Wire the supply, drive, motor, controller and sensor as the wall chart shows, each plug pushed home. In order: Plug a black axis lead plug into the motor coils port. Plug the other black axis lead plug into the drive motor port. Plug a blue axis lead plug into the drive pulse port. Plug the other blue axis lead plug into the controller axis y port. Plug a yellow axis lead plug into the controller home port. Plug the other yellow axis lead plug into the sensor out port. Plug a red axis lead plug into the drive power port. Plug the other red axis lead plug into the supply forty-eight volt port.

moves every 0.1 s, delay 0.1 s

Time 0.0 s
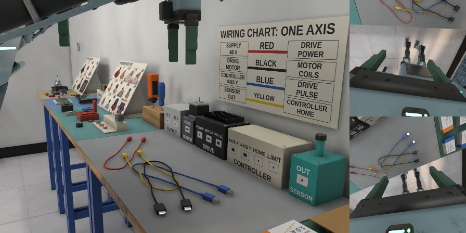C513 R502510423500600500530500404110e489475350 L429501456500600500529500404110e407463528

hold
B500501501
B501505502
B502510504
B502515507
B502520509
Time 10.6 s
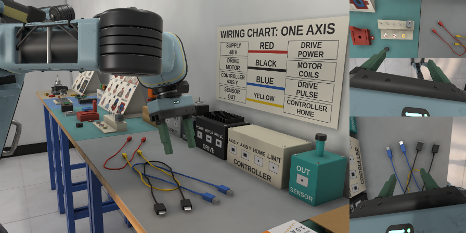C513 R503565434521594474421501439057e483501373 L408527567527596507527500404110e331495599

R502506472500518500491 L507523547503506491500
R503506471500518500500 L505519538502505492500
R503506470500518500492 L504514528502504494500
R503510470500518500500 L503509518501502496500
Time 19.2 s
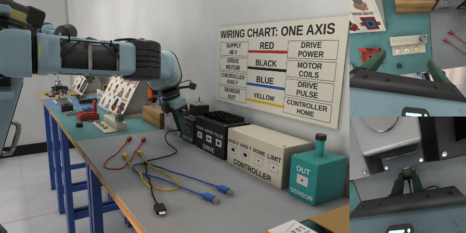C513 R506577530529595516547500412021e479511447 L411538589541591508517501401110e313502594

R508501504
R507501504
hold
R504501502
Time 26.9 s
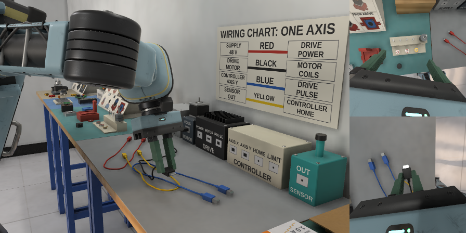C513 R495571422521594474422500437021e476503360 L411538589541591508517501401110e313502594

R508501536501481500500
R508500536501481500500
R508500537501481500500e511496526
R509500536501482501500e510495526
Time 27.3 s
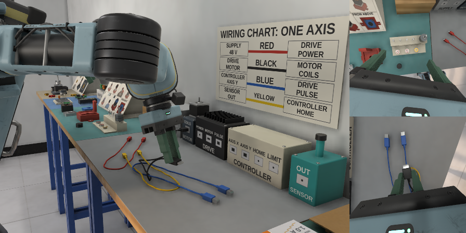C513 R498572438527594481443500418021e482503372 L411538589541591508517501401110e313502594

R509500537501482501500
R508501537500481500500
R508499537500481500500
R507500537501481501500
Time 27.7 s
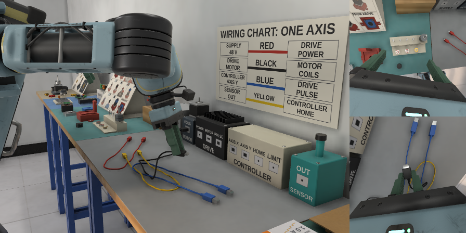C513 R502572454530595490468500405021e486502384 L411538589541591508517501401110e313502594

R507500537501481501500
R507500536500481500500e504498525
R506500537500481500500e503497526
R506499537501481500500e502499525
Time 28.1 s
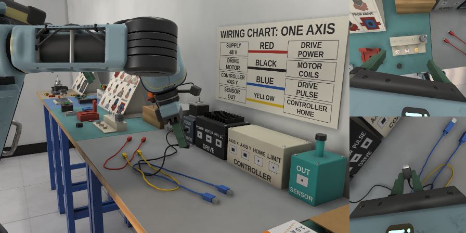C513 R505572469531595499497500400021e489502395 L411538589541591508517501401110e313502594

R507500536501481501500e502501524
R509501535500482501500
R510504533500482500500
R514508528501482500500
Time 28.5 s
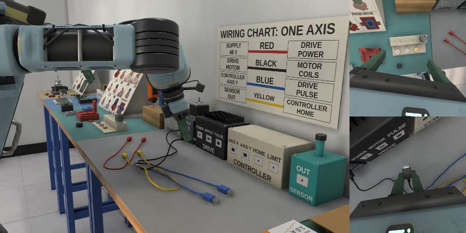C513 R508572485529596507525500403021e490502406 L411538589541591508517501401110e313502594

R518512523501484500500
R518510516500490500500
R516506511500495499500
R510503506
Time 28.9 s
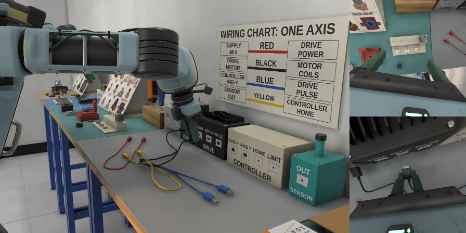C513 R515576495526596514546500411021e489506414 L411538589541591508517501401110e313502594

R505502502500499500500
hold
hold
R500500500
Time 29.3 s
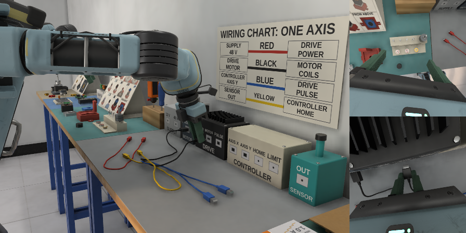C513 R518577497526596514548500412021e489507415 L411538589541591508517501401110e313502594

hold
hold
R500500500502500498500
R500500500503500496500
R500501500502500496500
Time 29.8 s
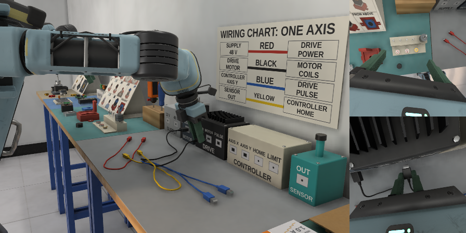C513 R518577497528595516548501412021e489507415 L411538589541591508517501401110e313502594

Re500496500
hold
hold
hold
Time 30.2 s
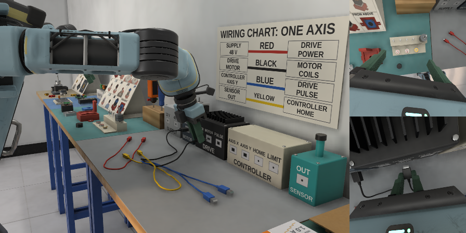C513 R518577497530594517548500412021e489506414 L411538589541591508517501401110e313502594

hold
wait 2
R502499501
R504499502
R505499503
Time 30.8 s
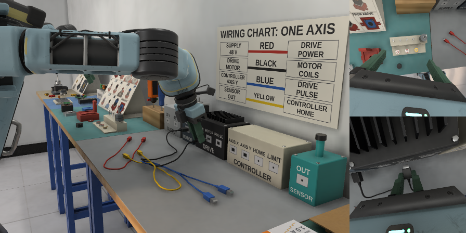C513 R519577497530594517548500412021e489506414 L411538589541591508517501401110e313502594

R505500503
R505500503
R504500503
R504500503
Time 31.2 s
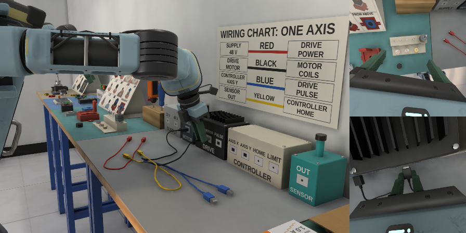C513 R521577498530594517548501412021e489507416 L411538589541591508517501401110e313502594

R504500503
hold
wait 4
R504501502
R505501502
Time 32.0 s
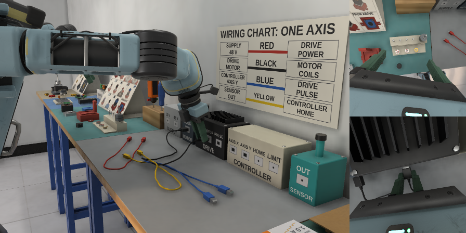C513 R521577499530594516547500412021e489507417 L411538589541591508517501401110e313502594

R505501503
R505500503
hold
hold
hold
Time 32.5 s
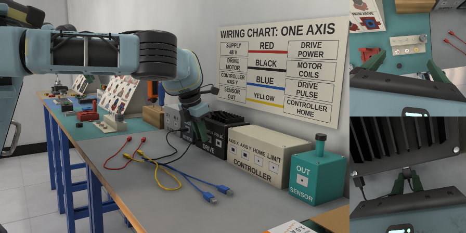C513 R522577499529594516547500412021e489507417 L411538589541591508517501401110e313502594

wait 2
R507500503
R509500504
R509500505
R509500504
hold
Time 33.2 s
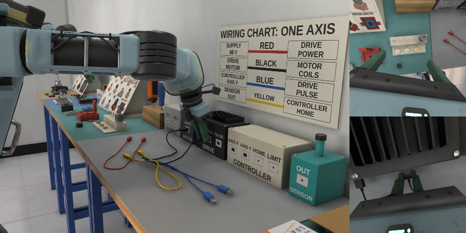C513 R523577499529594516548500412021e489507418 L411538589541591508517501401110e313502594

R508500504
R505500502
R502500500
R501500500
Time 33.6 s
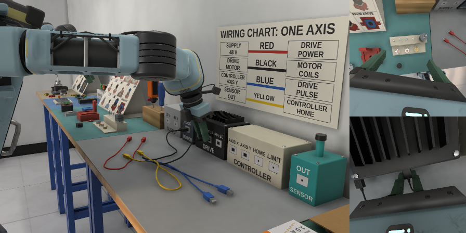C513 R523577499529594516548500412021e489507418 L411538589541591508517501401110e313502594

R500500500
hold
R501500500500500500516
hold
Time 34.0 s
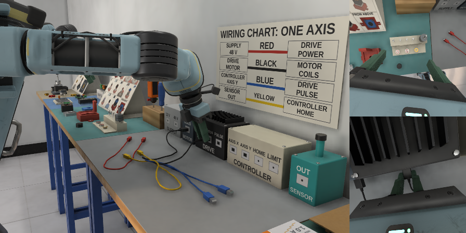C513 R523577499530594517548500412021e489507417 L411538589541591508517501401110e313502594

hold
hold
hold
hold
R495491497
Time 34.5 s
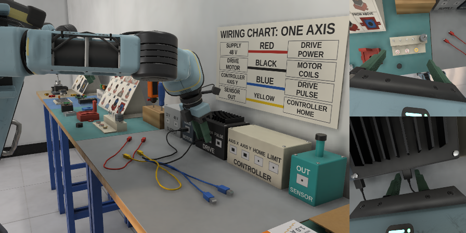C513 R523577499530594517548500412037e489507417 L411538589541591508517501401110e313502594

R489481494
R486472489500502499500e502482485
R485470484500505500500e501480482
R491475476500511500500e500483479
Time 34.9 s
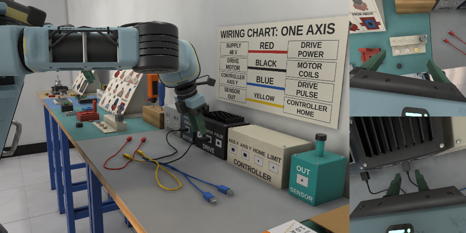C513 R518568496531594516546500411037e489503413 L411538589541591508517501401110e313502594

R497483470500516500503
R502494468500518501500
R505499469500518501495
R507500469500518500500
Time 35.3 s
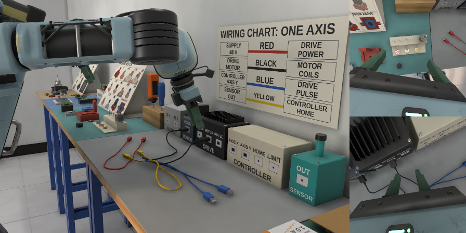C513 R517562483534594509524501403040e489498404 L411538589541591508517501401110e313502594

R507499469499519500496
R507500469499519501500e498496484
R507501469500518500500
R507501470500518500500
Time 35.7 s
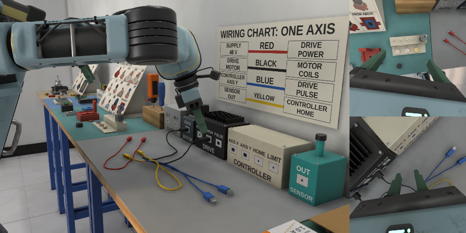C513 R520562470535594499496501400034e489498396 L411538589541591508517501401110e313502594

R506501470500519500500
R506500470500519500503
R506500470499518500500
R506500470499518501495
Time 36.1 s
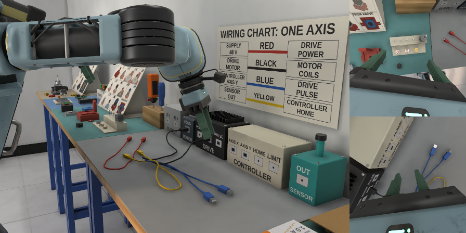C513 R523562457533594490468501405037e487498389 L411538589541591508517501401110e313502594

R506501470500518501494e496497485
R506501470500518500500
R506501470500519500500
R505504470500519500500
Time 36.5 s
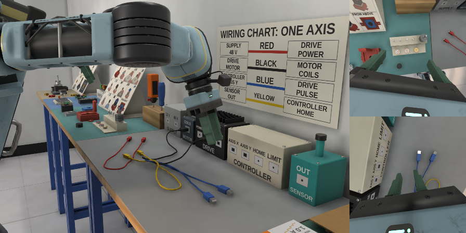C513 R526562444529594481444501417031e486498382 L411538589541591508517501401110e313502594

R505509470500518500500
R504519473500516500500
R503528478499513500500
R502528488499507500500
